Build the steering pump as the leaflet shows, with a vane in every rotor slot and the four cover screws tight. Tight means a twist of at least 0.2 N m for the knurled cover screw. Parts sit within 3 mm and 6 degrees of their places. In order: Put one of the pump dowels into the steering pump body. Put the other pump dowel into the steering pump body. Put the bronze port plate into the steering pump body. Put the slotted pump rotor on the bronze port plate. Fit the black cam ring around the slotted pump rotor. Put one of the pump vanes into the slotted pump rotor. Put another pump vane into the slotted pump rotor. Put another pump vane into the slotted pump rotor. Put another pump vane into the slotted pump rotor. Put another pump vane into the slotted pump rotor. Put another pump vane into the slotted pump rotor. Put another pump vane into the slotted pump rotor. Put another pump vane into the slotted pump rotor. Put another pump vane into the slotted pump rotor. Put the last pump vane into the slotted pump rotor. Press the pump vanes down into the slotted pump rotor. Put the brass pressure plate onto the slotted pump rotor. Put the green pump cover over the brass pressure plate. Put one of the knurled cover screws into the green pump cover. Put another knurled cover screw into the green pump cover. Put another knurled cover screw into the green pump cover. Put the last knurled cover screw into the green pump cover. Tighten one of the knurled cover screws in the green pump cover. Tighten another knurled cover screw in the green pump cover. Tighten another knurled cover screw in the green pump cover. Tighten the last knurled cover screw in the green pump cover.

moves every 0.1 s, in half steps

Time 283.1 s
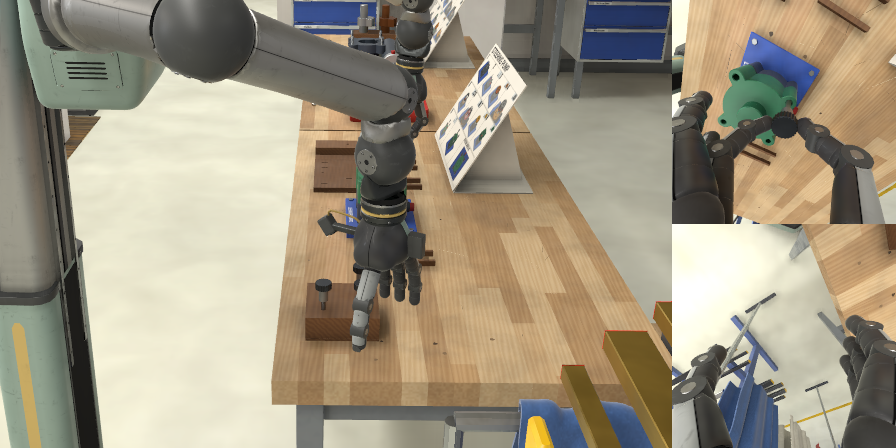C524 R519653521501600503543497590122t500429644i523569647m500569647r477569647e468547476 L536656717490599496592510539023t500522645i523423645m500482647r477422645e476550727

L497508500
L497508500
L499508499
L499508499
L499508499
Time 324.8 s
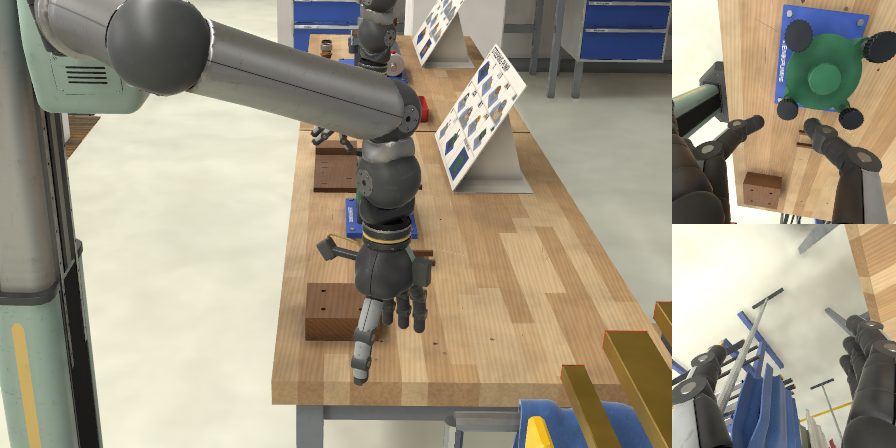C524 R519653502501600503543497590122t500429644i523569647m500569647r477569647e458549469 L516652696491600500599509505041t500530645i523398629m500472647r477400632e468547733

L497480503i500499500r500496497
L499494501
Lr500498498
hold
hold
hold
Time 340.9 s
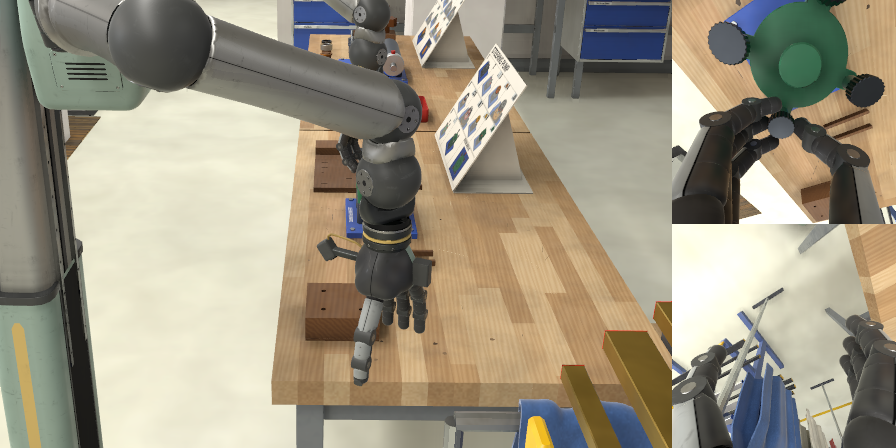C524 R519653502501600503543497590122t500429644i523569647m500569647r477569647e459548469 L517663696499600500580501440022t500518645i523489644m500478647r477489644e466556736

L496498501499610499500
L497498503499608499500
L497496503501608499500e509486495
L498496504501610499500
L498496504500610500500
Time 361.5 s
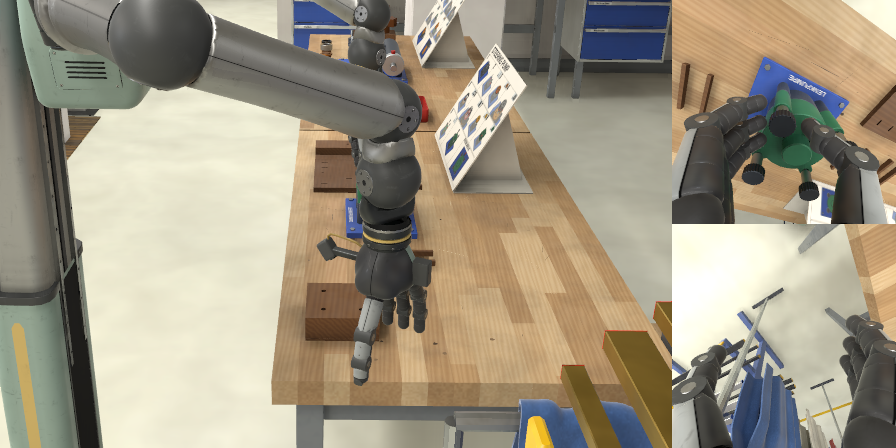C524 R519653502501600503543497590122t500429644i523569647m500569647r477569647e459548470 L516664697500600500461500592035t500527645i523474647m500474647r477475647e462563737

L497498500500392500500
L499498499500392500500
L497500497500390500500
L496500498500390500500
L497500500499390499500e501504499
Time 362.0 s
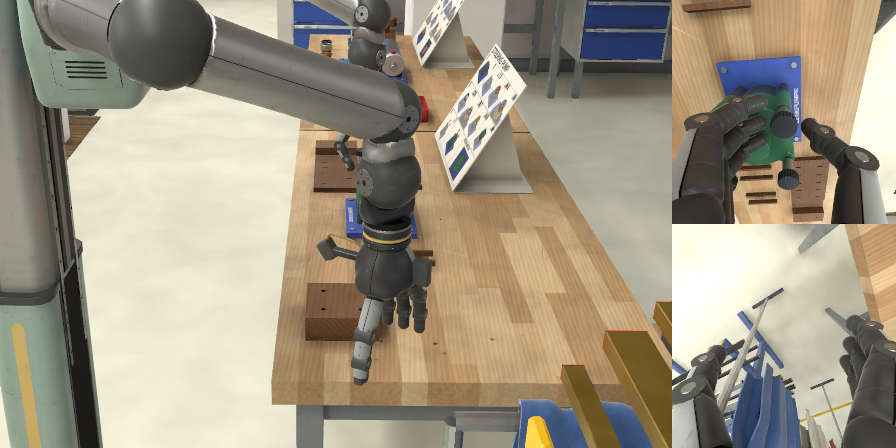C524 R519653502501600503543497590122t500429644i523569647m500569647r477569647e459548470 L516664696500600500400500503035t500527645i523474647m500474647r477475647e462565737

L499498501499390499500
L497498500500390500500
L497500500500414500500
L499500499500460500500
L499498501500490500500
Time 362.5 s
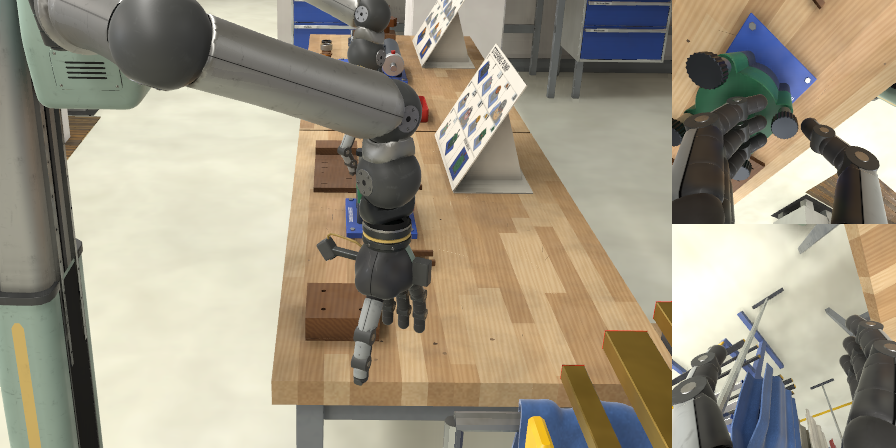C524 R519653502501600503543497590122t500429644i523569647m500569647r477569647e459548470 L516664696500600500422500438035t500527645i523474647m500474647r477475647e461567737

hold
L497498500
Lt500496500i500504500m500504500r500503500
Lt500495500i500505500m500506500r500505500
Lt500495500i500505500m500506500r500505500
Lt500495500i500505500m500506500r500505500
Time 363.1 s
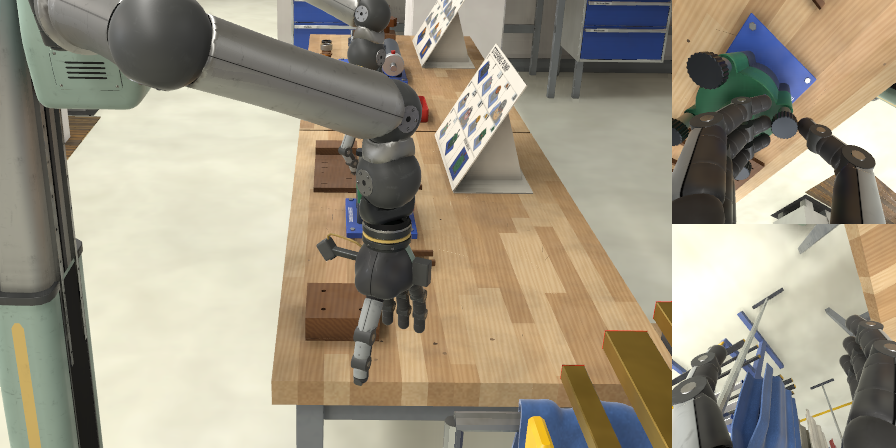C524 R519653502501600503543497590122t500429644i523569647m500569647r477569647e459548470 L516664696500600500422500438026t500523645i523479647m500480647r477479647e461567737

Lt500495500i500505500m500505500r500505500
Lt500494498i500503499m500504499r500503499
Lt500482492i500508497m500510496r500508497
Lt500472486i500512495m500516493r500512495
L499498501500524500500t500475488i500510496r500510496
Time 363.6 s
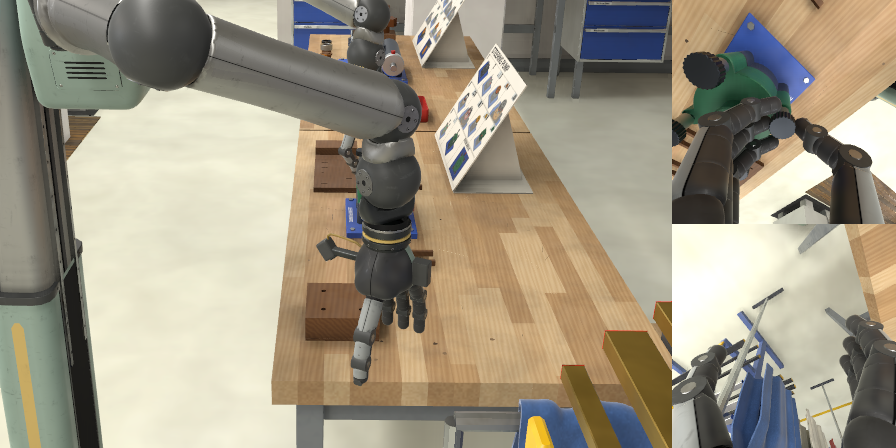C524 R519653502501600503543497590122t500429644i523569647m500569647r477569647e459548470 L516664696500600500420500440021t500518644i523490643m500479647r477491643e461567737

L501498504500566500500t500476489i500507498m500519494r500507498
L503496506501596499500t500479491i500503500r500503500e506490497
L504496504500608497500t500481492i500500501m500519494r500500501
L504496504500608500500t500484493i500498501m500518494r500498501
L505496503500608500500t500487494i500496501m500514495r500496501e510490496
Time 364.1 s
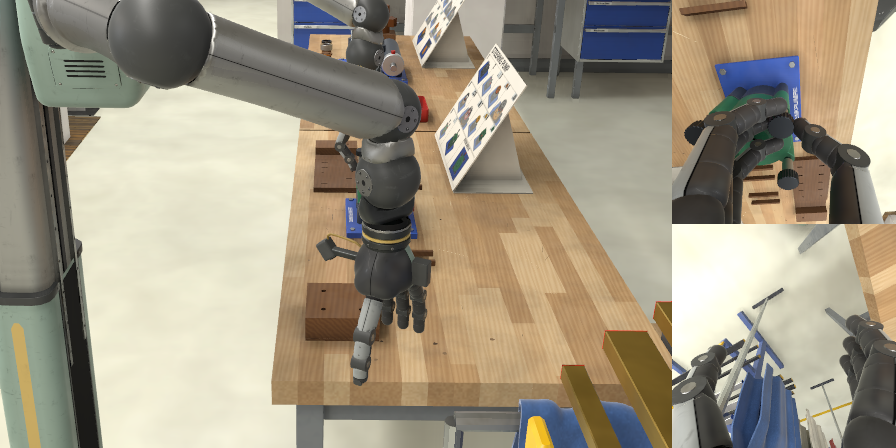C524 R519653502501600503543497590122t500429644i523569647m500569647r477569647e459548470 L515664697500600500403500526021t500517644i523493643m500478647r477493643e462565737

L504498502500608500500t500489496i500495501m500513496r500495501
L504496502500606500500t500491497i500496502m500512497r500496502
L504496502500606500500t500490496i500498501m500514496r500498501
L501498501500608500500t500488495e506490497
L501498501500608500500i500501500m500515496r500501500
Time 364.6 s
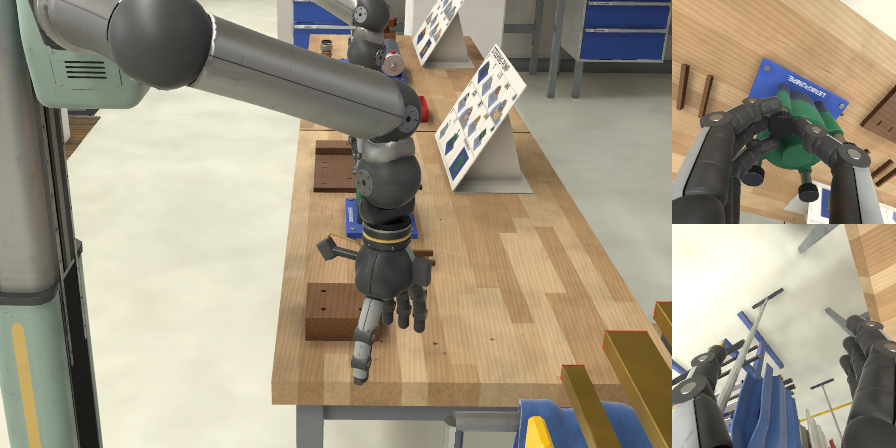C524 R519653502501600503543497590122t500429644i523569647m500569647r477569647e459548470 L516664697500600500471500596022t500518644i523489644m500479647r477489644e462563737

L501498499500608500500t500488496
L501496499500606500500e512488495
L500496500500608500500
L499496499500582500500t500490496i500499500m500513496r500499500
L499498499500538497500t500492497m500512496
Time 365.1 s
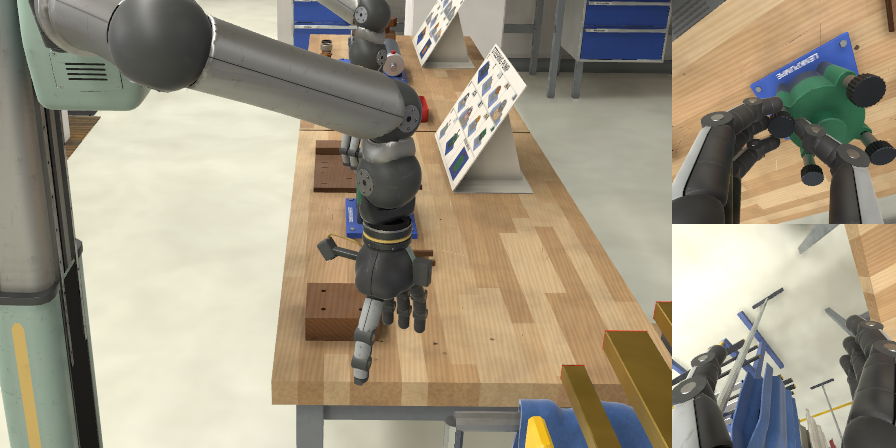C524 R519653502501600503543497590122t500429644i523569647m500569647r477569647e459548470 L517664697500600500555500584022t500518645i523489644m500478648r477490644e464561737

Lt500494498i500498501m500511497r500498501
L497496500500500500500t500495498i500498501r500498501
Lm500513496
Li500498500m500512496
Lt500486495i500503499m500517495r500503499
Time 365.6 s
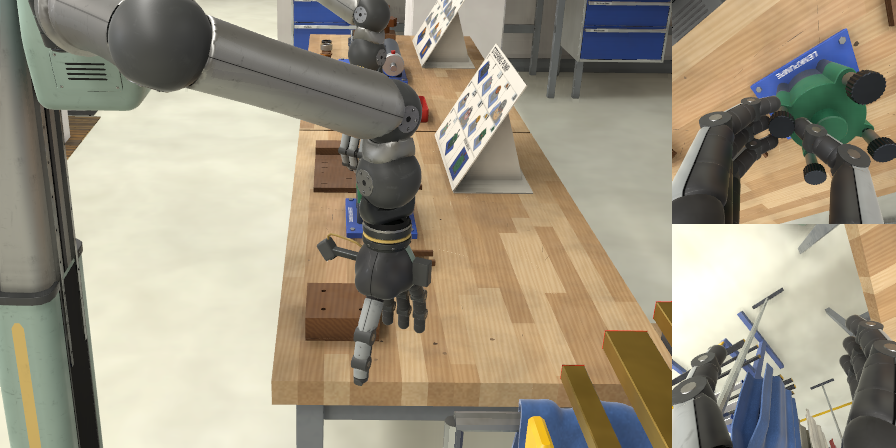C524 R519653502501600503543497590122t500429644i523569647m500569647r477569647e459548470 L517664697500600500556500583022t500519645i523487645m500479648r477488645e463561737

Lt500476488i500509496m500522492r500509496
Lt500470483i500513494m500526489r500512494
Lt500471484i500510496m500527489
L497496497500526500500m500529488r500506498
L497496494500570500500m500531488r500502500
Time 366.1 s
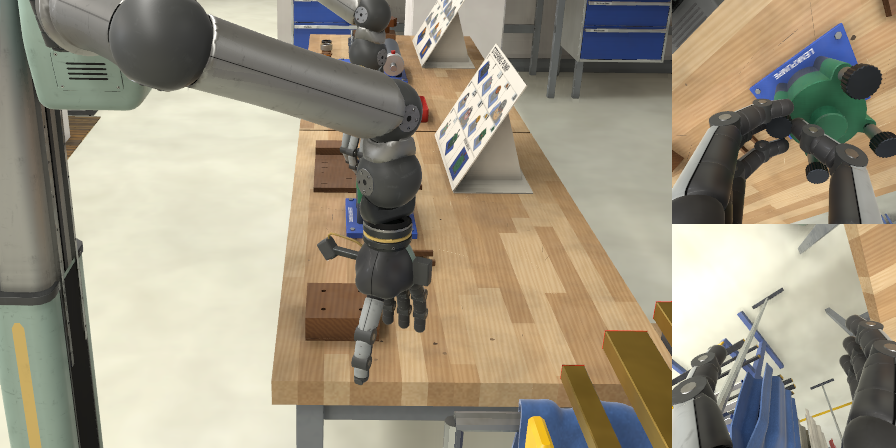C524 R519653502501600502543497590122t500429644i523569647m500569647r477569647e459548470 L517664697500600499567501574020t500515644i523500640m500477648r477500640e463560737

L497496494501600499500e510490493
L497496494501608499500
L497496494501610499500
L496496496501612499500e509490495
L495498497501612499500t500473486i500501500m500533487r500501500
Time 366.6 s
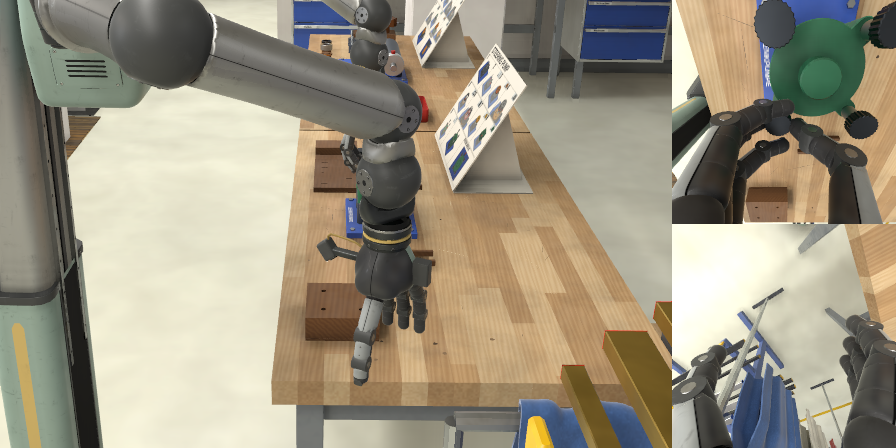C524 R519653502501600503543497590122t500429644i523569647m500569647r477569647e459547470 L518664696500600500598500483021t500514643i523500640m500476648r477500640e465558736

L493498501500612500500
L493498501500586500500t500475487m500535486
L495500507501544499500i500502499m500536484
L495500507e506492497
hold
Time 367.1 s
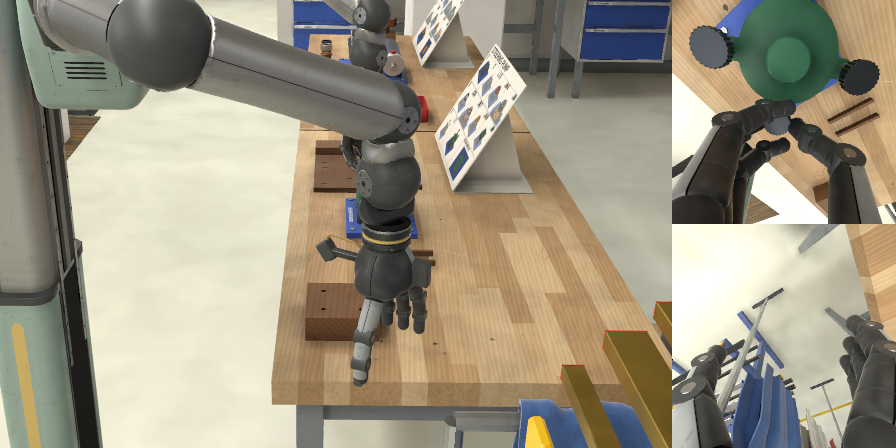C524 R519653501501600503543497590122t500429644i523569647m500569647r477569647e459548470 L517664694500600500579500438020t500513643i523502640m500475649r477501640e466556735

Lt500475487i500501500m500537484r500501500
hold
L497500503500500500500
hold
hold
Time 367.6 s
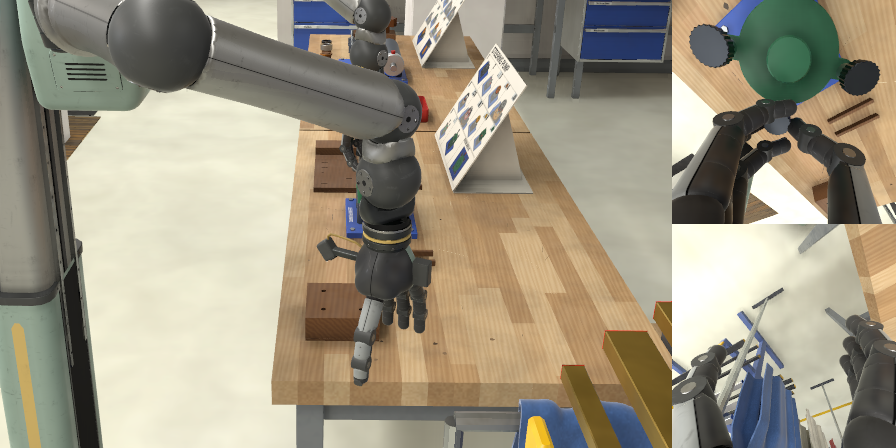C524 R519653502501600503543497590122t500429644i523569647m500569647r477569647e459548470 L517664694499600500579500439020t500512643i523502640m500475649r477502640e467556735

hold
Lt500484493m500524492
Lt500497499m500504499
Lt500501500i500499500m500499500r500499500
hold
Lt500501499i500498500r500498500
L497500503i500498500m500500499r500498500
Lt500503500i500495501m500496500r500495501
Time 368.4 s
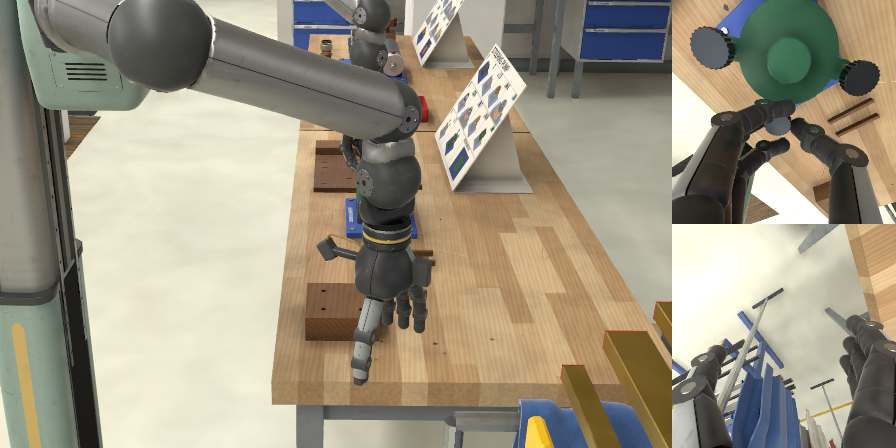C524 R519653502501600503543497590122t500429644i523569647m500569647r477569647e459548470 L517664695500600500579500438025t500515644i523501640m500473649r477500640e466556735

Lt500509501i500484504m500495499r500485504
Lt500515501i500478505m500494498r500479505
Li500476505r500479505
Lt500508501m500499499r500485503
Li500492502m500501500
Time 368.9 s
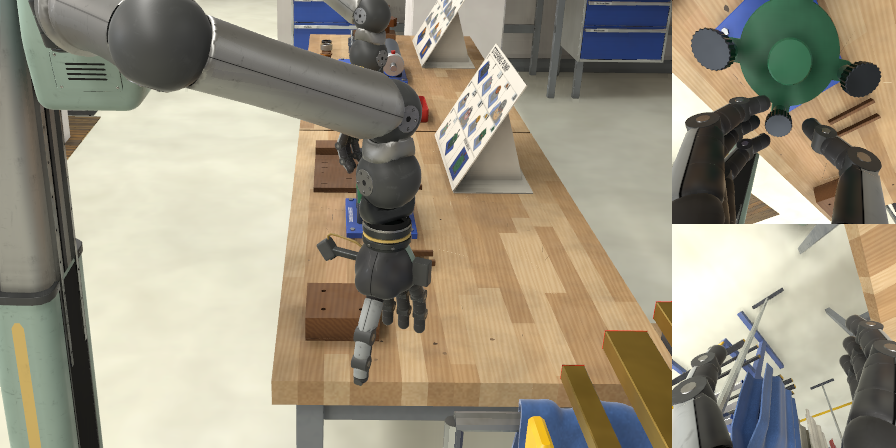C524 R519653502501600503543497590122t500429644i523569647m500569647r477569647e459548470 L517664695500600500579500438044t500529645i523475646m500467647r477477646e466556735

L499498501500484500500t500501500i500497501m500503500r500495501
L497498503500442500500m500503500
L496492504501406499500m500504500
L496480504501392499500
L497472503499390499500
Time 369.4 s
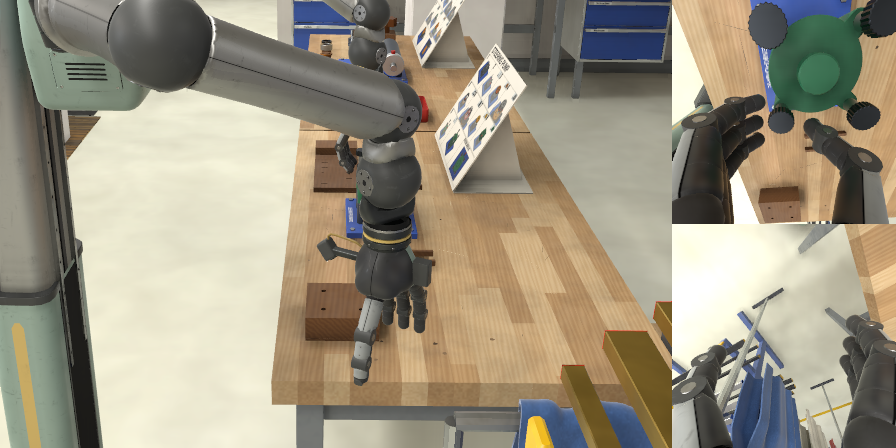C524 R519653502501600503543497590122t500429644i523569647m500569647r477569647e459548470 L517662696500600500600500494041t500530645i523473646m500471647r477472647e465557736

L500470500499390499500e497494503
L501474501500388500500e500494500
L509484510499390501500e501498499
L516496523499392501500
L531500537500392500500
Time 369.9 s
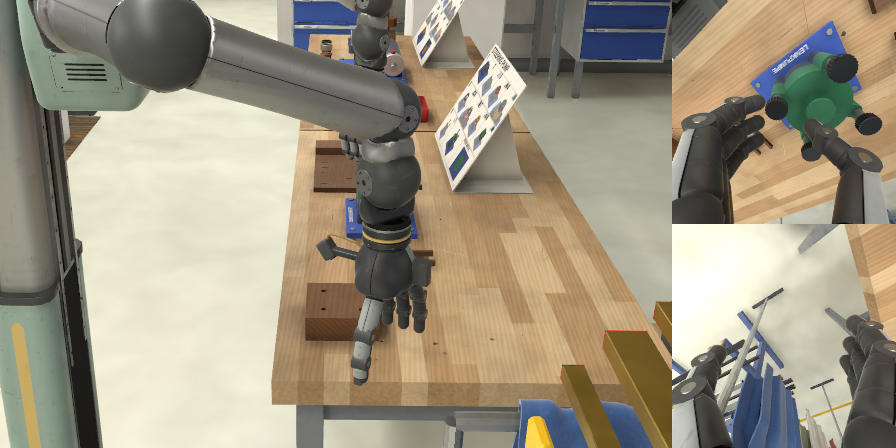C524 R519653502501600503543497590122t500429644i523569647m500569647r477569647e459548470 L519657698500600500555500584040t500530645i523473646m500472647r477472647e463557737

L541500549500390500500
L545498556500390500500
L545498556500390500500
L543498550500392500500e523504484
L539496543500392500500
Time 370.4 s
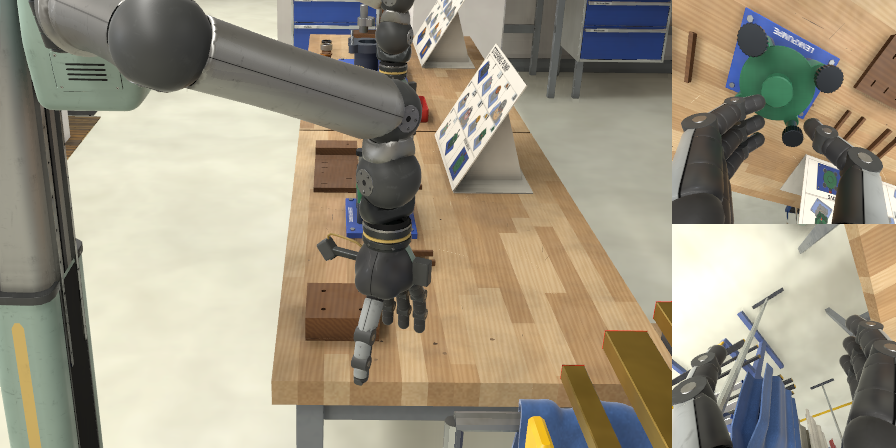C524 R519653502501600503543497590122t500429644i523569647m500569647r477569647e459549469 L532657712500600499455500589040t500530645i523473646m500472647r477472647e467560735

L529494533501390499500e519502485
L515502519501392499500e519500488
L508514509501390499500e512508489
L501524501500390500500e508520490
L497526500500392500500
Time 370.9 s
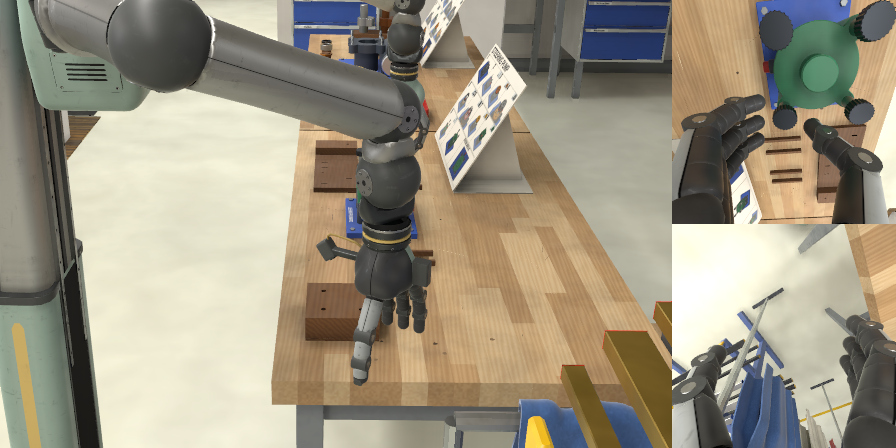C524 R519653502501600503543497590122t500429644i523569647m500569647r477569647e459548469 L537660717500600500400500505040t500530645i523473646m500472647r477472647e470562732

L497522500500392500500
L496512498499390499500
L497504500501408499500
L497500500501450499500
hold
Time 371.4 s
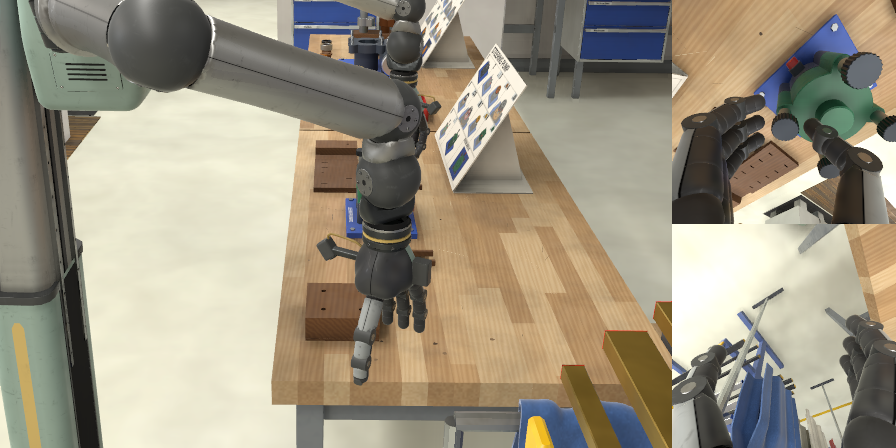C524 R519653502501600503543497590122t500429644i523569647m500569647r477569647e459548469 L536664717500600500429500429040t500530645i523473646m500472647r477472647e469567732

hold
Lt500499500i500501500m500502500r500502500
Lt500496500i500504500m500505500r500505500
Lt500492500i500508500m500508500r500509500
Lt500490500i500510500m500506500r500506500
Lt500495500i500505500m500506500r500506500
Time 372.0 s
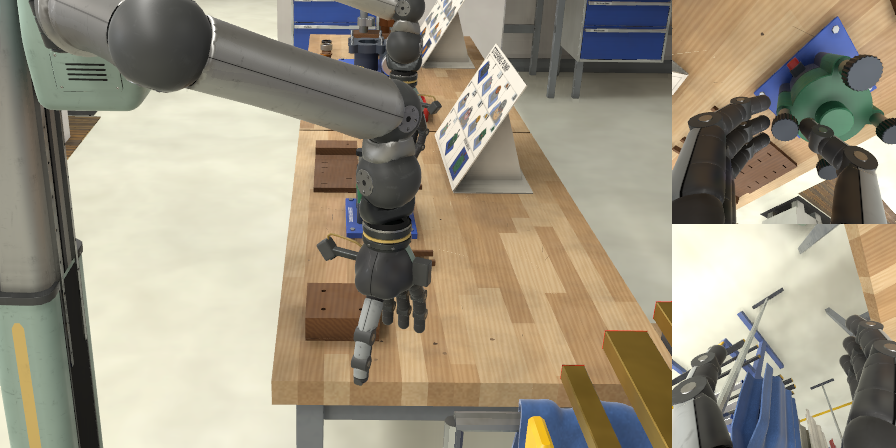C524 R519653502501600503543497590122t500429644i523569647m500569647r477569647e459548469 L537663717501600500430501429028t500524645i523479647m500479647r477479647e469567732

Li500505500m500505500r500505500
Lt500494498i500502499m500504499r500504499
Lt500481492i500508497m500510496r500509496
L497498500t500470485i500513494m500515493r500514494
L497496500m500516494
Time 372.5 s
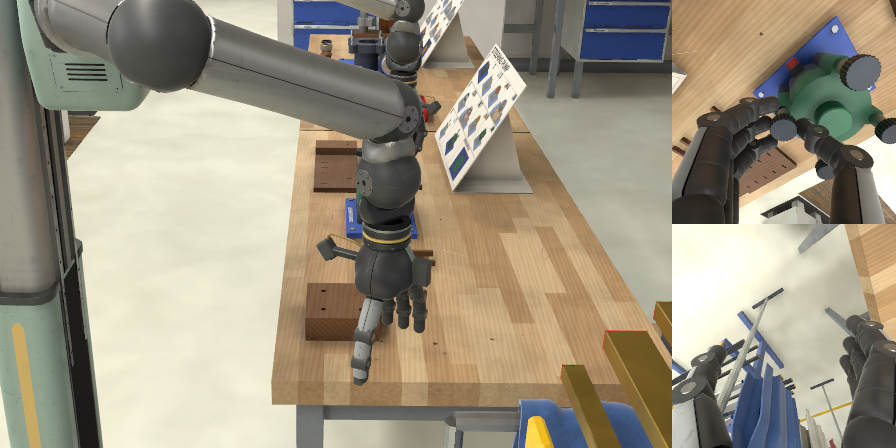C524 R519653502501600503543497590122t500429644i523569647m500569647r477569647e459548469 L536664717500600500429500429022t500519644i523489644m500480647r477490644e469567732

L499494501500502500500t500474487i500508497m500519493r500508497
L501492504500536500500t500477489i500503500m500521493r500503499
L501492504500578500500t500480491i500500501m500521493r500500501e512484495
L503492506499600499500t500483493i500498502m500519494r500498502e510480496
L504492504499608499500t500485494i500497502m500517495r500497502e512484495
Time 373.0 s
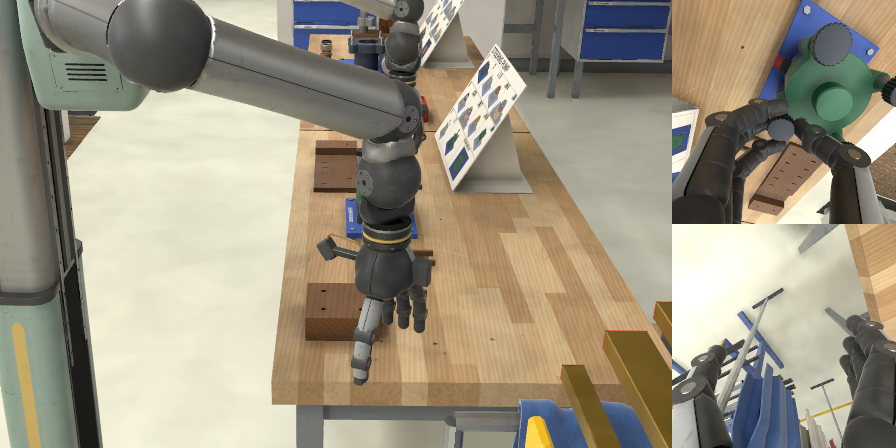C524 R519653502501600503543497590122t500429644i523569647m500569647r477569647e459548469 L536664717500600500405500470021t500518644i523495642m500479647r477496642e469565732

L503494503500608500500t500486495i500496502m500514496r500496502e510488493
L501494501500608500500t500488495i500496501m500512496r500496501
L501494501500606500500t500490496i500496501m500511497r500496501
L501494501500608500500t500492497i500497501m500512497r500496501
L503494500500608500500e510482491
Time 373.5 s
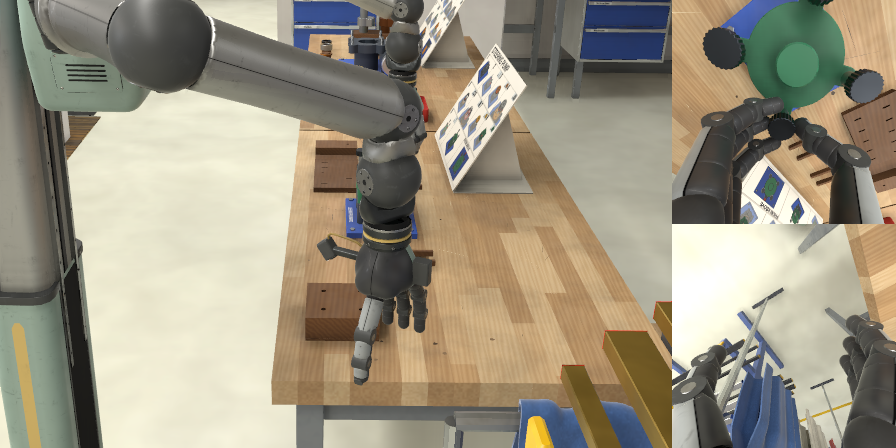C524 R519653502501600503543497590122t500429644i523569647m500569647r477569647e459549469 L536663717500600500418500557022t500518644i523490644m500479647r477491644e470562732

L503494500499608499500t500490497i500500501m500514496r500500501
L501494499499610499500r500501500
L501496499501608499500
L501496499501606499500t500491497m500512497e512478489
L501494499500606500500t500493497i500499500m500511497r500499500
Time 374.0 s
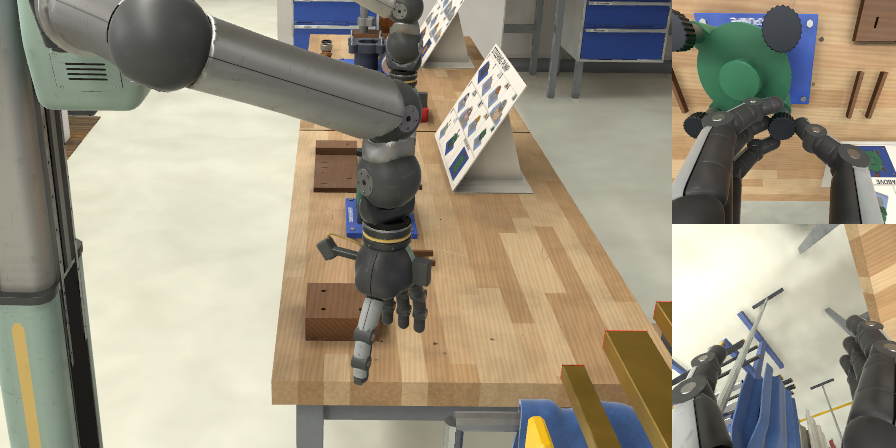C524 R519653502501600503543497590122t500429644i523569647m500569647r477569647e459548470 L537663717500600500516500599022t500518645i523490645m500479648r477490644e472557731

L501494499500606500500t500495498i500498500m500510497r500498501
L500496497500606500500t500496499m500510497
L499496499501606499500i500498501r500498501
L499496499501608499500m500511497
L499496499500608500500m500510497
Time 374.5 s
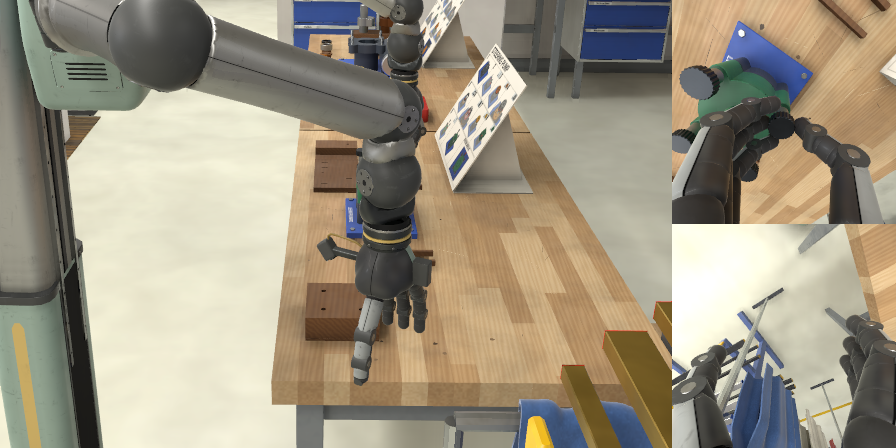C524 R519653502501600503543497590122t500429644i523569647m500569647r477569647e459548469 L537663717500600500592500539023t500519645i523487646m500478648r477488645e473553730

L499496499500606500500t500497499e507496496
L497496500500606500500i500499500m500509497r500499500e503506500
L497496500500606500500t500498499
L497496500500606500500e506498497
L497496500500606500500t500497499m500510497e504504499
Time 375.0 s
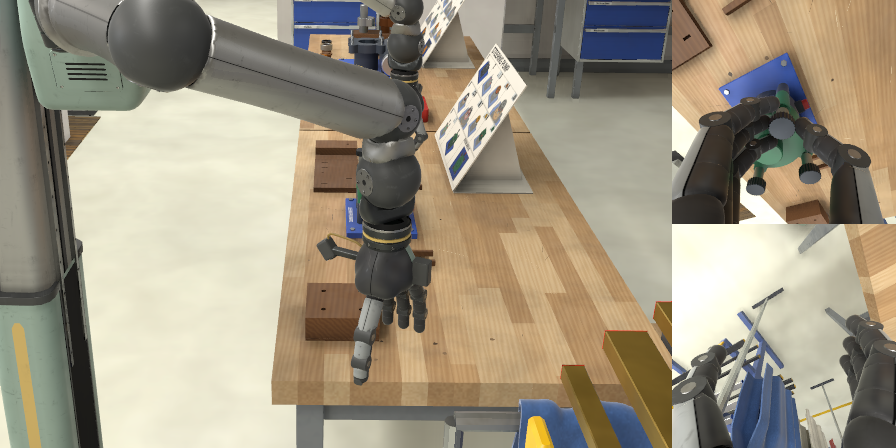C524 R519653502501600503543497590122t500429644i523569647m500569647r477569647e459548469 L537663717500600500587500451023t500520645i523486646m500479648r477487646e474552729

L497496500500606500500t500494498i500501500m500511497r500501500
L497498500500606500500t500492498m500511497r500502500
L497498500499606499500i500502500
L497496500499604499500t500493498m500510497r500501500
L497496500500570500500t500494498i500500499m500509497r500499500
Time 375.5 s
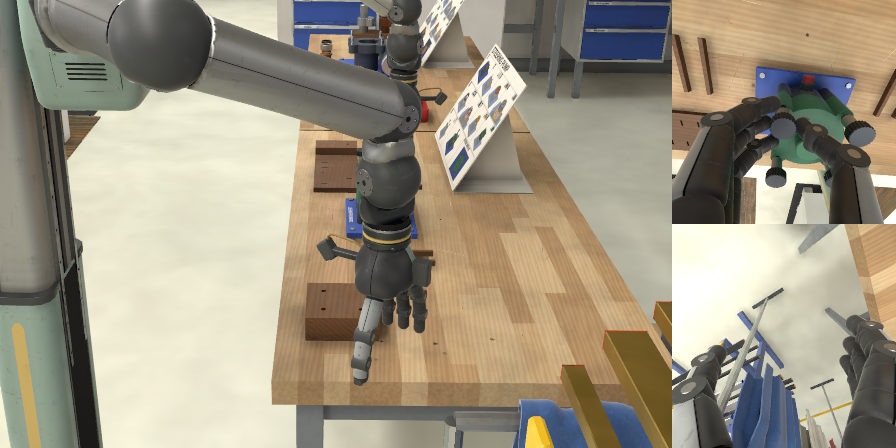C524 R519653502501600503543497590122t500429644i523569647m500569647r477569647e459548469 L536663717500600500496500400023t500520646i523488646m500480648r477489646e474550729

L499498501500528500500t500496498i500499500m500508497
Lt500497499i500498501m500507498r500498501
Lt500496499i500498501
Li500499500
L499496499500496500500t500498499i500501499m500503499r500501499
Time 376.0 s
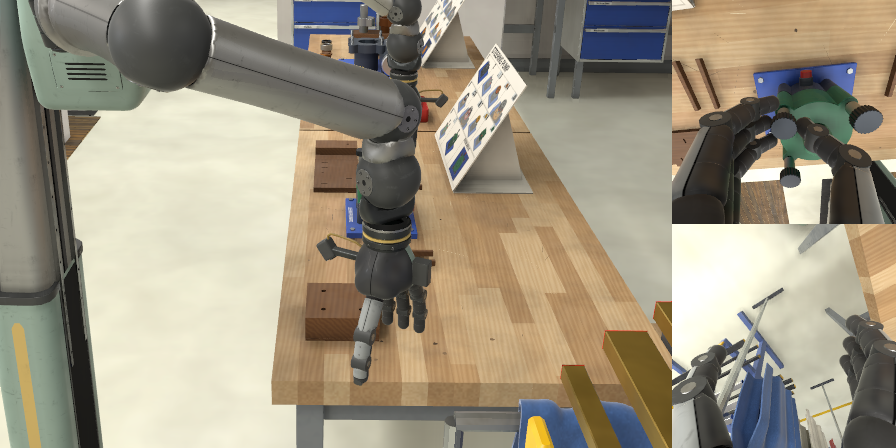C524 R519653502501600503543497590122t500429644i523569647m500569647r477569647e459548469 L537663717500600500484500401023t500521646i523486646m500480647r477487646e475549729

L499496499500488500500t500500499m500499500r500501499
L499498499500456500500t500501500i500499500r500500499
L499498499500418500500t500501500m500499500r500498500
L497498500500398500500t500501500i500498500
L497498500500392500500t500503500i500497500m500498499r500497500
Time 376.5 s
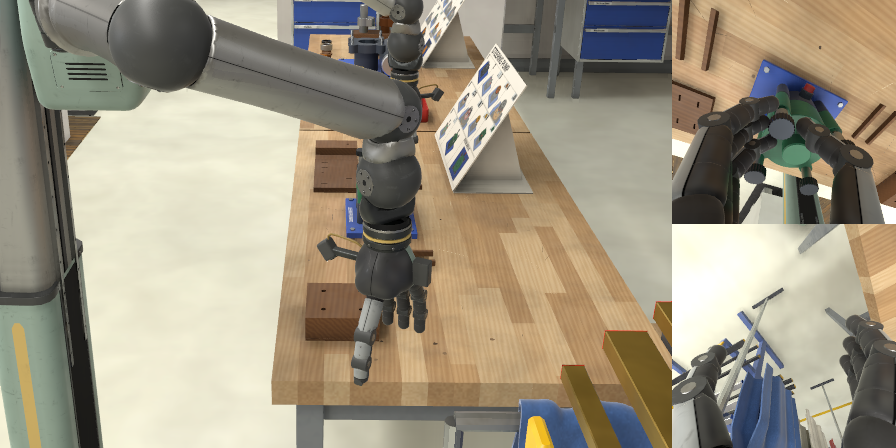C524 R519653502501600503543497590122t500429644i523569647m500569647r477569647e459548469 L537663717500600500546500411027t500522645i523486646m500477648r477486646e474552730

L496500501500392500500t500506500i500492500m500495499r500492500
L497500500500392500500i500490501m500494499r500490501
L499498501500394500500m500497500r500491501
L499498501500392500500t500501500m500501500
L497498503500392500500m500502500
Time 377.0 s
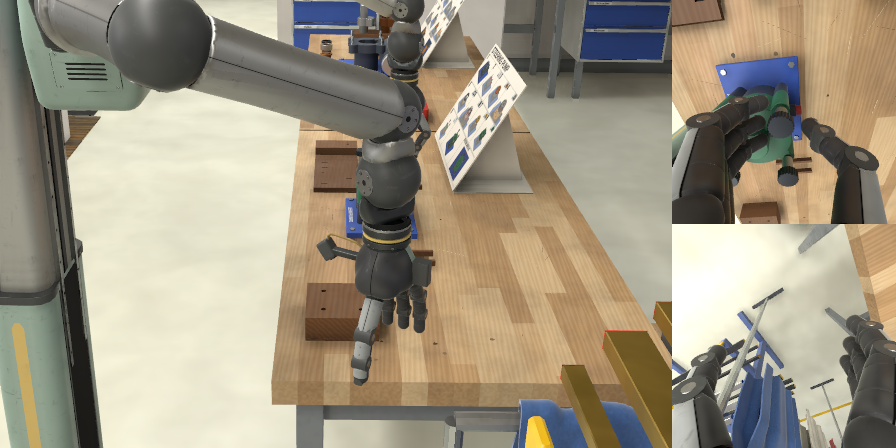C524 R519653502501600503543497590122t500429644i523569647m500569647r477569647e459548469 L537663717500600500600500494037t500528646i523476646m500473647r477476646e472558731

L496500501500392500500
L496500501500392500500t500500499i500499500r500499500e503510497
L497498500500392500500
L497498500500392500500
L496498501500394500500
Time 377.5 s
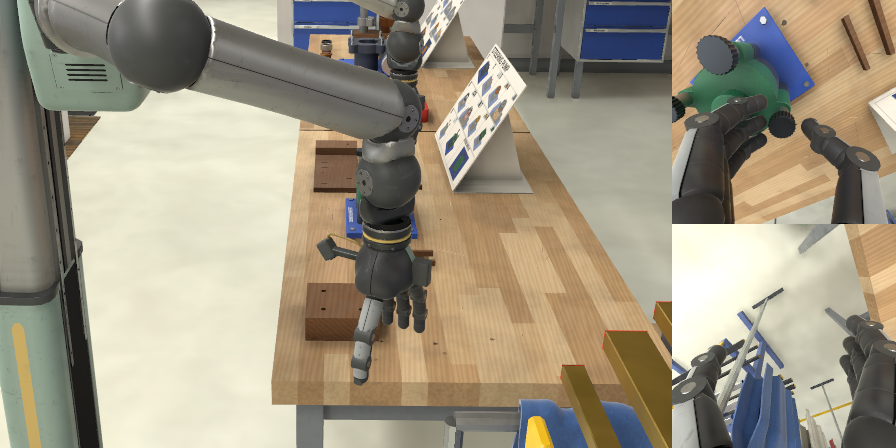C524 R519653502501600503543497590122t500429644i523569647m500569647r477569647e459548469 L537663717500600500565500576036t500527645i523475647m500474647r477475646e471561732

L497498500500392500500
L497498500500392500500
L497500500499392499500e503510497
L496498501500392500500
L496496498500392500500
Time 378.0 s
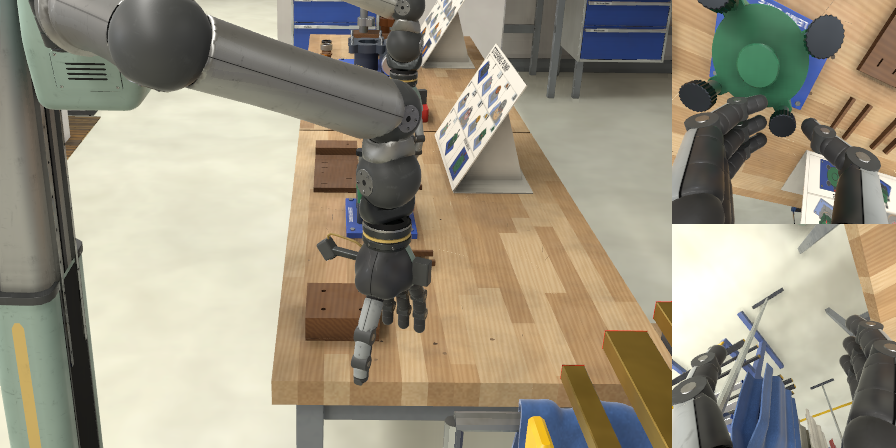C524 R519653502501600503543497590122t500429644i523569647m500569647r477569647e459548469 L537663717500600500459500591036t500527645i523475647m500474647r477475646e470565732

L496498498500392500500
L496500501500394500500
L497500500499392499500
L497498500499392499500e503510497
L497498500500392500500
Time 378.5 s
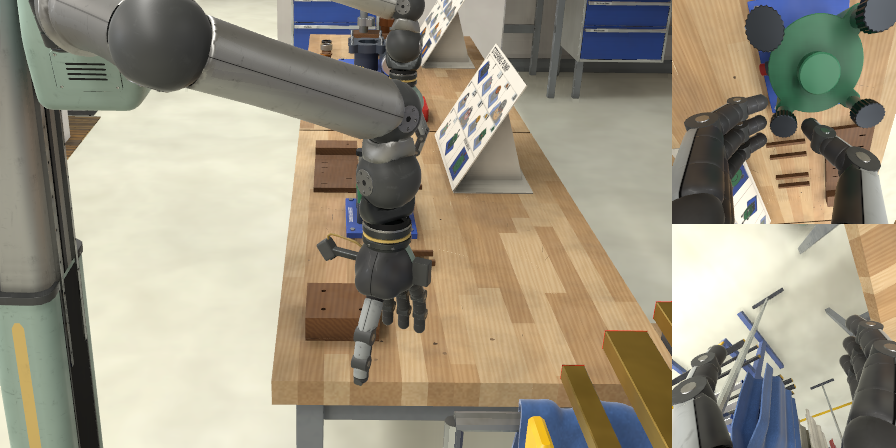C524 R519653502501600503543497590122t500429644i523569647m500569647r477569647e459548469 L536663717500600500401500512036t500527645i523475647m500474647r477475646e468568732

L497498497500394500500e509498495
L497498497500394500500
L499496499500392500500
L497498500500394500500
L497498500500430500500e502506496
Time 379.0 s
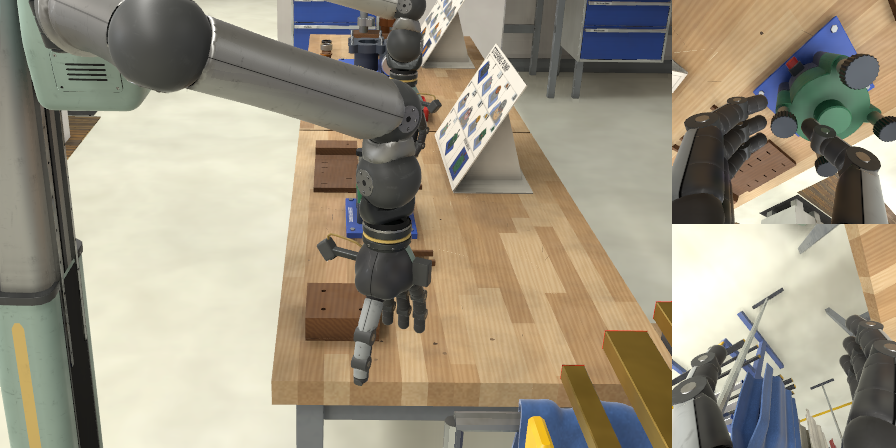C524 R519653502501600503543497590122t500429644i523569647m500569647r477569647e459548469 L536663717500600500435500424036t500527645i523475647m500474647r477475646e468570732

L497498500499474499500
L499498499
L497500500500500500500
hold
L497498500i500501500m500502500r500501500
Lt500496500i500504500m500505500r500504500
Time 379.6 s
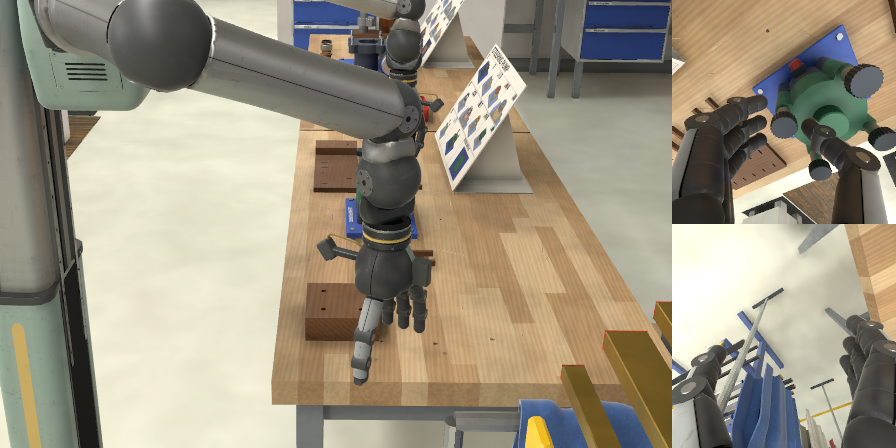C524 R519653502501600503543497590122t500429644i523569647m500569647r477569647e459548469 L536663717500600500439500421035t500527645i523475647m500475647r477475646e468570732

Lt500493500i500505500m500505500
Lt500491500i500505500m500505500r500504500
Lt500496500i500505500m500506500r500504500
Lt500501500i500505500r500504500
L497498500500502500500m500501499r500504500
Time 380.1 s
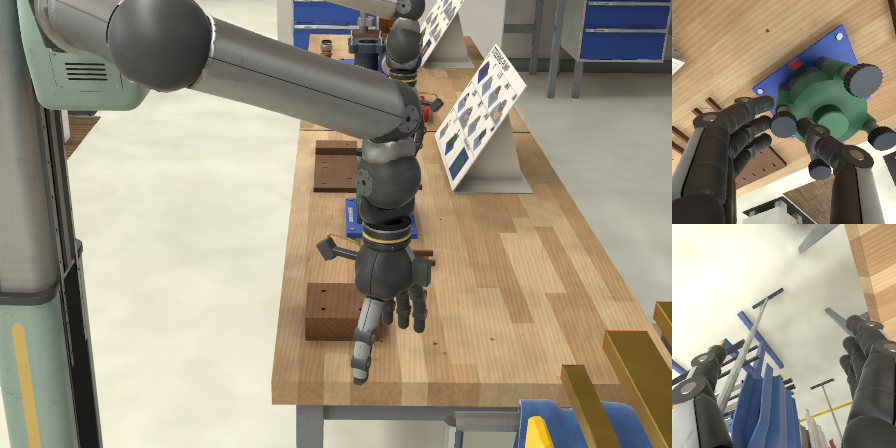C524 R519653502501600503543497590122t500429644i523569647m500569647r477569647e459548469 L536663717500600500439500421025t500522645i523482647m500480647r477481646e468570732

L497498500500536500500t500489497i500504499m500506498r500504499
L497500500500580500500t500476490i500509496m500513495r500509496
L499498499500602500500t500468484i500514494m500519493r500514494e512484495
L499498501501606499500t500473486i500510495r500510496
L503498503500608497500t500476488i500505498m500522492
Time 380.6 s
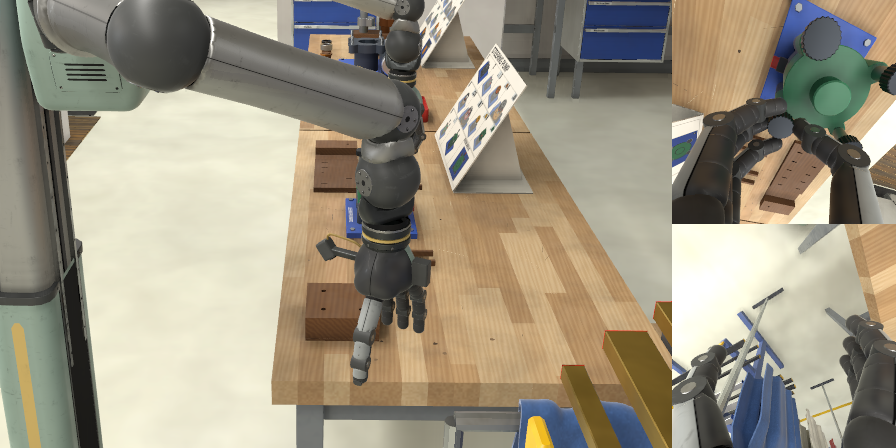C524 R519653502501600503543497590122t500429644i523569647m500569647r477569647e459548469 L535663717500600500402500479021t500516643i523495641m500478647r477494642e469567732

L504496502499608499500t500480491i500500501m500520494r500500501
L504496502500608500500t500483493i500497502m500519494r500497502
L506496500500608500500t500485494m500516495r500496502
L504496499500608500500t500487495i500496502m500515496e515484492
L503496497500608500500t500489495m500516495r500497501
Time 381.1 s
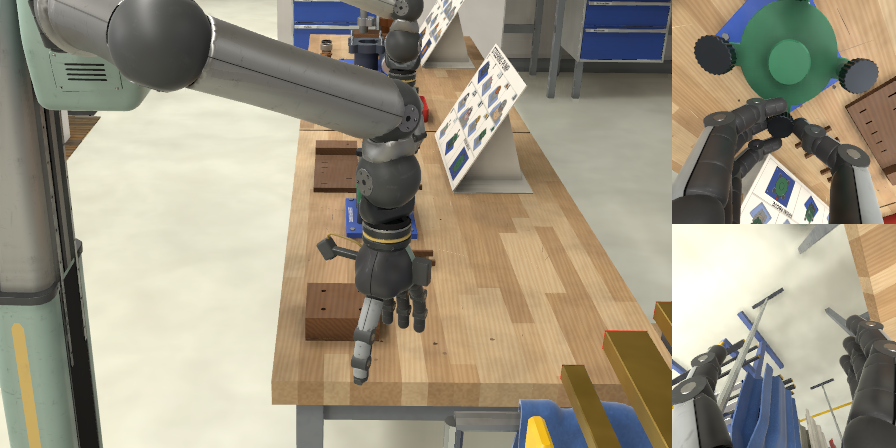C524 R519653502501600503543497590122t500429644i523569647m500569647r477569647e459548470 L536663718500600500432500573022t500517644i523493643m500478647r477492643e469564732

L503498497500608500500t500489496i500497501r500497501
L502498496500610500500t500490496
L500496497500610500500m500515496
L500498497500608500500e509484492
L500498497500608500500
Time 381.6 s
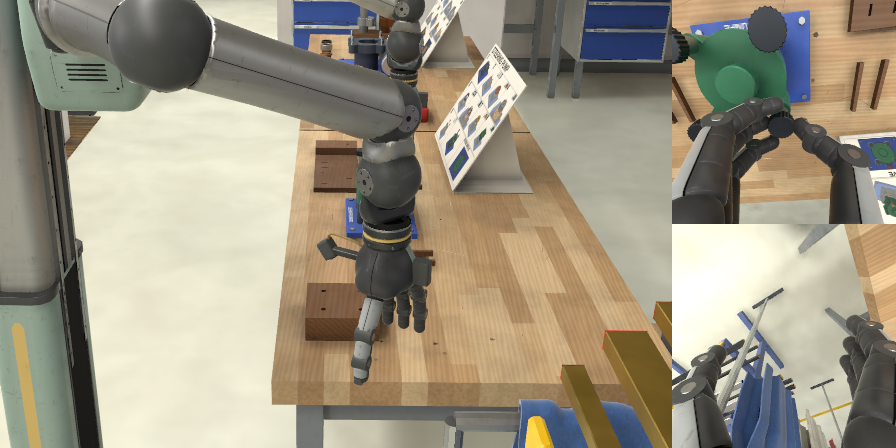C524 R519653502501600503543497590122t500429644i523569647m500569647r477569647e459548469 L537663718500600500527500596022t500518644i523490644m500478647r477489644e471561732

L500498497500610500500t500488496m500516495
L497498497500608500500
L497498497501608499500e510484493
L499498499500608497500
L497498500500608500500t500489496
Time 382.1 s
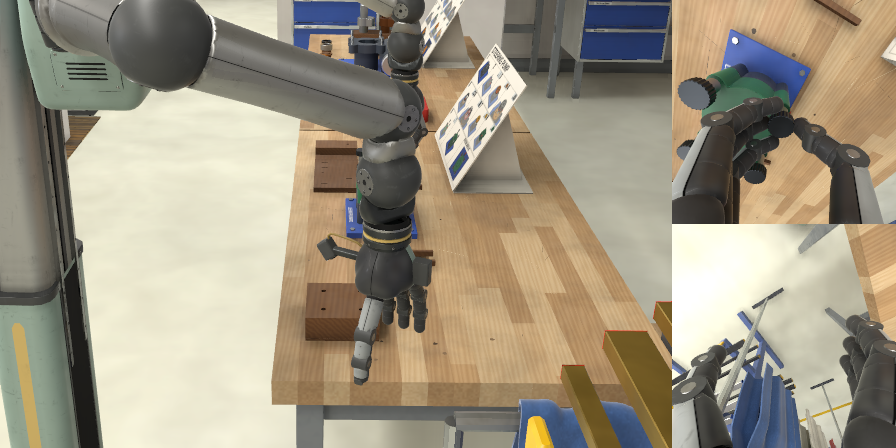C524 R519653502501600503543497590122t500429644i523569647m500569647r477569647e459548469 L537663717500600500597500526022t500517644i523490644m500478647r477489644e472557731

L497498500500606500500t500490496m500513496
L497498500500608500500t500491497i500499501m500514496r500499501e513480491
L496498501500610500500
L496498501501608499500t500492497e506492497
L496498501500608500500t500492497i500499500m500513496r500499500
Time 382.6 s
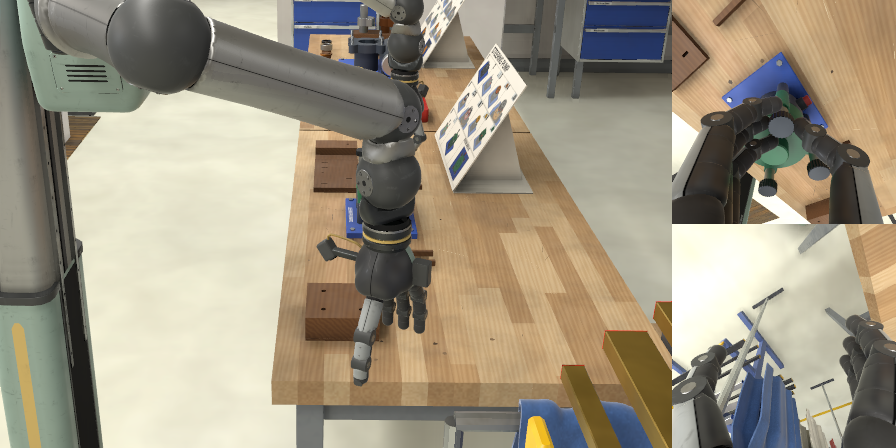C524 R519653502501600503543497590122t500429644i523569647m500569647r477569647e459549469 L537663716500600500572500430022t500518645i523489645m500478647r477488645e474553730

L497498503500606500500t500493497i500499500m500511497e504504499
L497498503499608499500m500512496r500498500
L497498503499604499500r500499500
L500498503500572500500t500490497m500513496
Lt500487495i500502499m500513496r500502499
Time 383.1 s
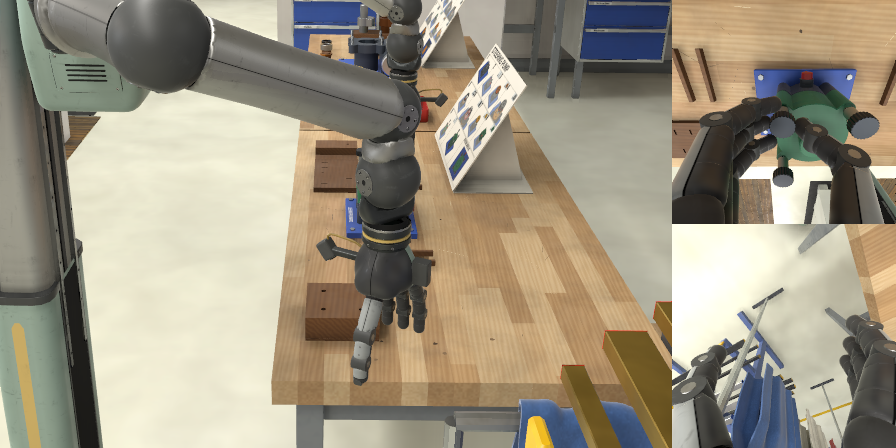C524 R519653502501600503543497590122t500429644i523569647m500569647r477569647e459549469 L536663717500600500489500401022t500519645i523488645m500480647r477487645e474551729

Lt500486495m500514496
hold
L499498501500500500500t500487495
hold
hold
hold
